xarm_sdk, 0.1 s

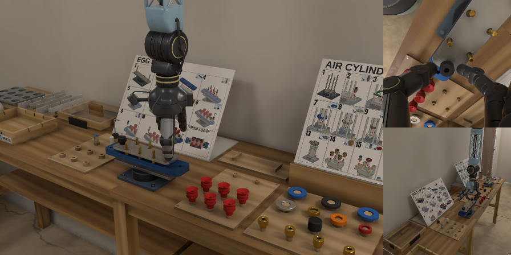R 603 -90 900, 0 0 -100, 87 49 -1, 32, tips 0 -29 175, 30 119 162, 0 27 178, -30 123 158. Base. Camera -279 -722 1381, 79 50 -36, 53 -85 -1
arm.set_servo_cartesian([602.5, -89.7, 900.3, -179.7, 0.0, 119.6])
arm.set_gripper_position(180)
arm.move_thumb(0.0, -29.0, 175.3)
arm.move_index(30.3, 118.6, 162.4)
arm.move_middle(0.0, 26.5, 178.0)
arm.move_ring(-30.3, 123.4, 158.3)
base.move(0.0, 0.0, 0.0)

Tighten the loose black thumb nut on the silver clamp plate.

arm.set_gripper_position(130)
arm.move_thumb(0.0, -25.5, 175.3)
arm.move_index(30.3, 124.5, 156.7)
arm.move_middle(0.0, 22.1, 178.0)
arm.move_ring(-30.3, 124.8, 157.6)
